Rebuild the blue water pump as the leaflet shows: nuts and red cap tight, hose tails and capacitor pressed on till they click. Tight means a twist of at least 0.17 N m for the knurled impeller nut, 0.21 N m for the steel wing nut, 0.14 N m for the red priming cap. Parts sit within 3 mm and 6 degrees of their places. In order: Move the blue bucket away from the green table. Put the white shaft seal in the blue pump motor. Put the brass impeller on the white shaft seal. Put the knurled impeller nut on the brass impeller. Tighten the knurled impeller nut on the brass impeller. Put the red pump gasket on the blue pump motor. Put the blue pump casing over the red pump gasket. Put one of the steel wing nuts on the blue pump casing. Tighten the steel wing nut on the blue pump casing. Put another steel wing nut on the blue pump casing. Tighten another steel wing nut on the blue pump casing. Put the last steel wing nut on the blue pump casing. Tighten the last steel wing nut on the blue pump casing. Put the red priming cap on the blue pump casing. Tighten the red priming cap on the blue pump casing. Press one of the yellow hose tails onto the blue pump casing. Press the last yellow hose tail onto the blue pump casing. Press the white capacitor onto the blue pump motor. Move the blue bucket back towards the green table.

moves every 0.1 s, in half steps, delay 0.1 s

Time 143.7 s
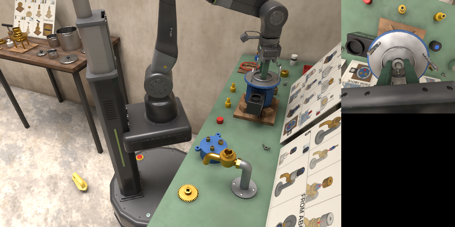C538 R583633475500600500509500600024e501532489

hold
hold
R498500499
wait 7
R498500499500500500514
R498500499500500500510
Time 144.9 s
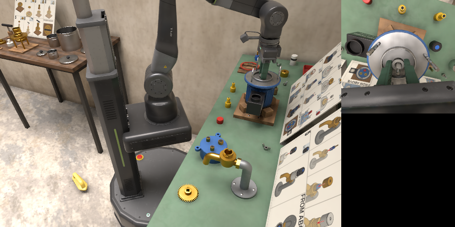C538 R583633475500600500509500600024e501532489

hold
hold
R499496502
R499484502
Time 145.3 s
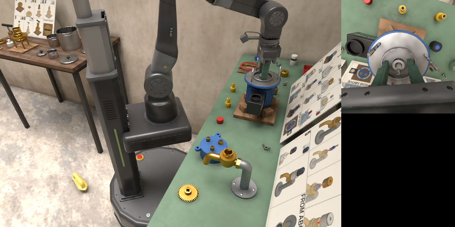C538 R583632475500600500509500600034e501532489

R500468500
R497444497500502500500
R492424491500506500500
R478414471500512500500
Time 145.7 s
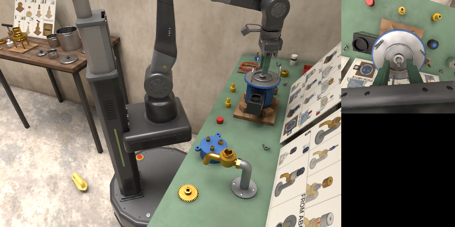C538 R582621474500600500511500599034e496532489

R460418449500520500500
R441450425500528500500
R428486413500534500500
R424514407499536502500
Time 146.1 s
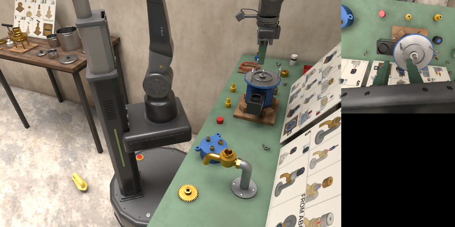C538 R571610459500600500530499595034e485530488

R426530406499536502500
R430538407497536501500
R432538407497536501500
R432536407497538501500
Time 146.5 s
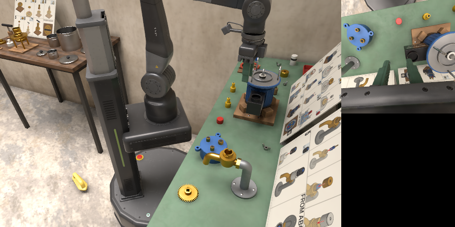C538 R555617439500600500555500584034e482530488

R431536405497538501500
R430534407498536499500
R429534409500536500508
R429534409499536502500
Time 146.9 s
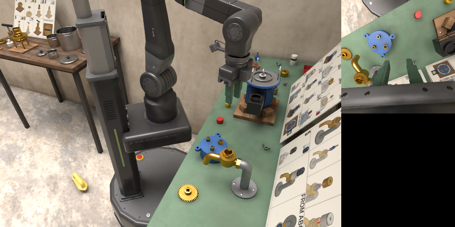C538 R540624419501600501576499566034e485531485

R430534407497536501500
R430534407497536501500
R429534409497536501500
R429536409497536501500
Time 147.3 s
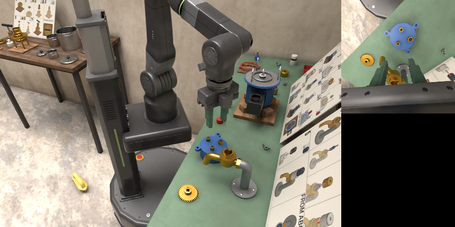C538 R525631399500600500590499543042e490532475

R429540409499536502500
R434552413499536502500
R441562419497532501500
R450570435497524501500
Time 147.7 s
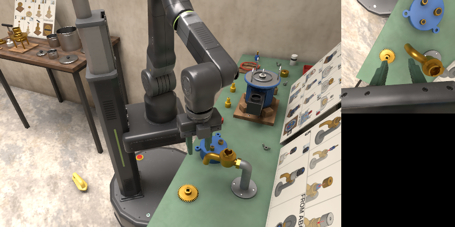C538 R511642380500600501598500518042e494536458

R461576453497516501500
R479572474497510501500
R493562489
R499546497
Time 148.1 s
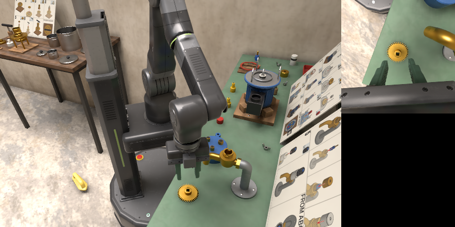C538 R505657373500600500600500510042e496541446

R500532500
R502516501
hold
hold
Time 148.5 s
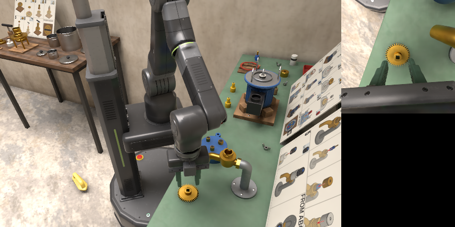C538 R505661373499600500599501510042e497542443

hold
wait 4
R499512502
R497526501
R497536501501500498500
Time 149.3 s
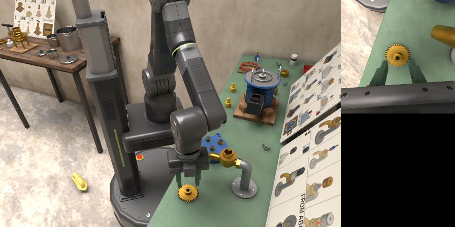C538 R505664373499600500599501510042e498543441

R497538501
R497534501500500500500
R499524502
hold
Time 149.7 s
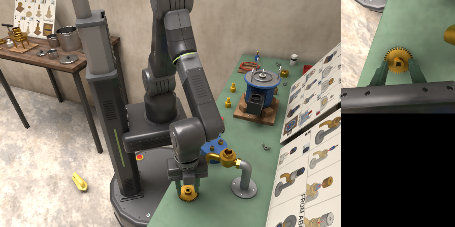C538 R505671373500600500599500510042e499545437

R499502502
hold
R499498502500500500468
hold
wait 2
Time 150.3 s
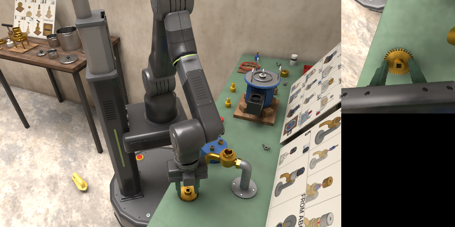C538 R504672373500600500599500510038e499546437

hold
hold
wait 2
R501484503
R501464503
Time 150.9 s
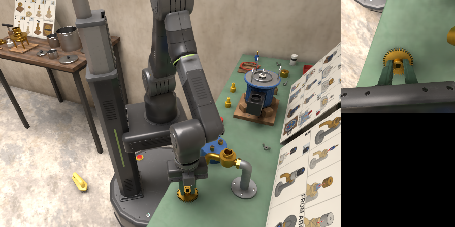C538 R504671373500600500599500510021e499545437

R501438503
R502416507
R508398515500494500500
R514390526500488500500
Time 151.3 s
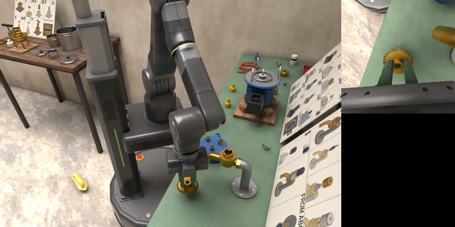C538 R505657374500600500599500511021e495539448

R526392541500482500500
R540400556500476500500
R555416569500472500500
R564432579502470501500
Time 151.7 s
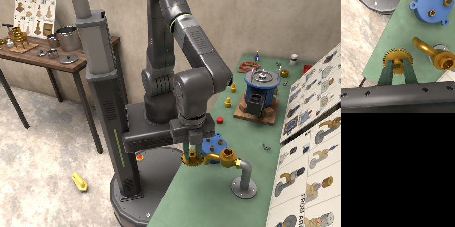C538 R512635383500600499597500526021e491533466

R570448587502470501500
R572458592500470500500
R574460594501470498500
R573458596503468499500
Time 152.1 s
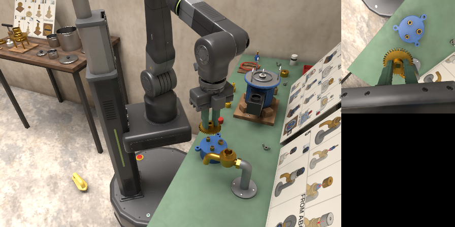C538 R527624402500600499589501546021e487531481

R573458596503468499500
R573460596500470500500
R570460593500470500500
R568458593503470499500
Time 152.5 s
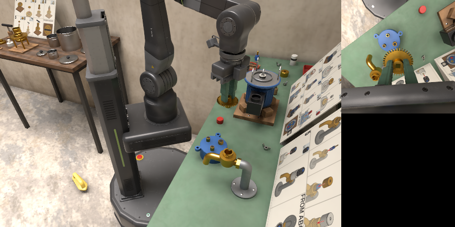C538 R542615422499600499576501565021e481530488

R568460593503470499500
R568464593501468498500
R572464594501468498500
R574462594502470501500
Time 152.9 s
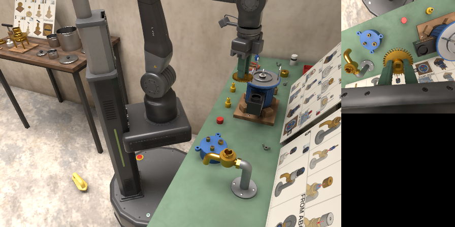C538 R557606442500600499559501581021e479530489

R574462594502470501500
R572466594503470499500
R570488593501470498500
R567518588500472500500
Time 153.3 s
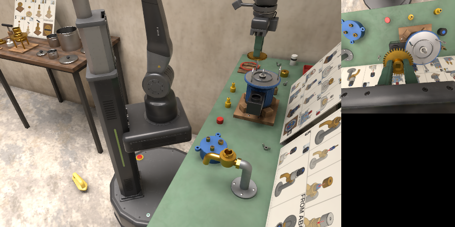C538 R572598462500600500539500592021e485530488

R555552569502478501500
R538574544503484499500
R518578521
R508566509500496500500
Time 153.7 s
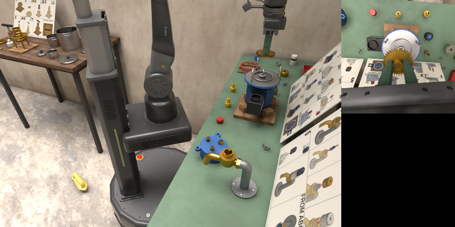C538 R582610474500600500525500597021e494531489

R501548504500498500500
R499532502
R498516499
hold
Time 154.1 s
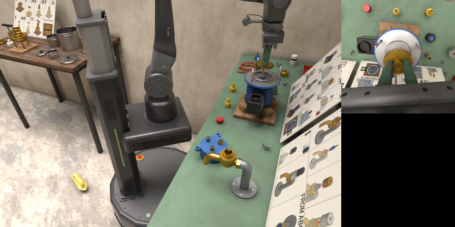C538 R583620475500600500524500597021e496532489

hold
hold
R499498502
hold
R499502502
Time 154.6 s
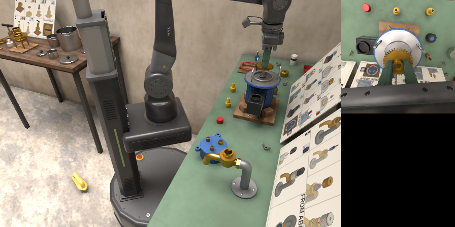C538 R583620475500600500524500597021e497532489

R500504500
R498506499500498500500
R498508499
R497510501
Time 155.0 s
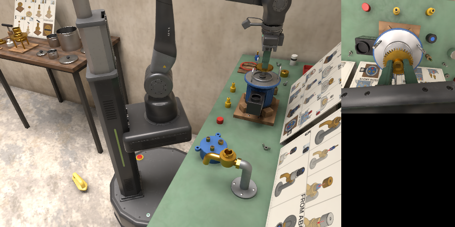C538 R583622475500600500524500597021e497532489

R497510501
R498510499
R500510500
R500510500
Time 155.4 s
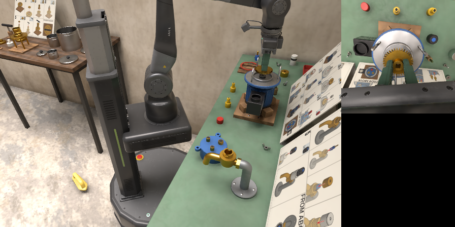C538 R583625475500600500524500597021e498532489

R500508500
R500510500
R498510499
R500510500
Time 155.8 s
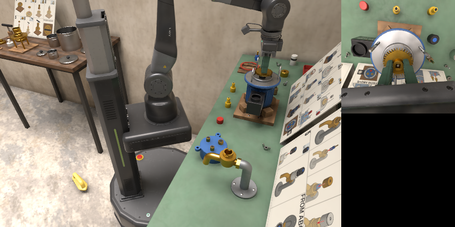C538 R583627475500600500524500597021e499532489

R500510500
R499510502
hold
hold
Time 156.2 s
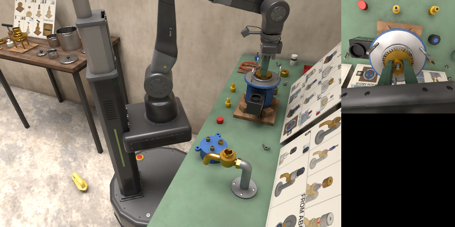C538 R583629475500600500524500597021e500532489

R500498500
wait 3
R500500500500500500515
R500500500500500500513
hold
hold
R497496501
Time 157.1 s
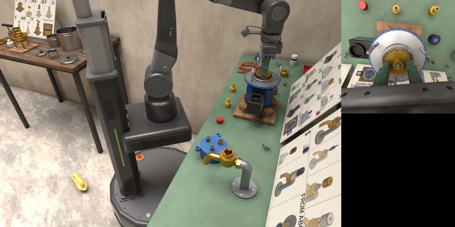C538 R583629475500600500524500597036e500532489

R497482501
R499464502
R501440504500496500500
R506424515500488500500
